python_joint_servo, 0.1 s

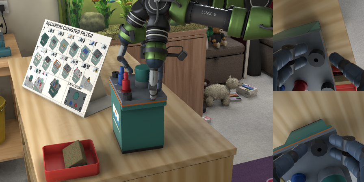R joints -12 24 78 -8 -68 -161, 669 -107 210, -12 6 -99, -99 10 13, 33, tips 0 -26 145, 12 25 146, -12 24 147. L joints -21 26 73 -34 -100 -85, 634 69 207, 2 -13 -99, 18 98 -12, 34, tips 0 26 145, 12 -25 147, -12 -25 147. Torso joints 845. Base. Camera 736 1124 672, -5 -91 -40, -100 6 -2
right.servo_j([-0.204, 0.416, 1.354, -0.141, -1.191, -2.805])
right.gripper.move(0.033)
right.move_thumb(0.000, -0.026, 0.145)
right.move_index(0.012, 0.025, 0.146)
right.move_middle(-0.012, 0.024, 0.147)
left.servo_j([-0.362, 0.456, 1.281, -0.593, -1.754, -1.476])
left.gripper.move(0.034)
left.move_thumb(0.000, 0.026, 0.145)
left.move_index(0.012, -0.025, 0.147)
left.move_middle(-0.012, -0.025, 0.147)
torso.move(0.845)
base.move(0.000, 0.000, 0.000)

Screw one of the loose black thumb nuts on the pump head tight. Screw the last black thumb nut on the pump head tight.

right.servo_j([-0.194, 0.413, 1.358, -0.073, -1.172, -2.922])
right.move_index(0.012, 0.025, 0.147)
right.move_middle(-0.012, 0.024, 0.146)
left.servo_j([-0.363, 0.481, 1.250, -0.594, -1.828, -1.353])
left.move_thumb(0.000, 0.025, 0.145)
left.move_index(0.012, -0.026, 0.146)
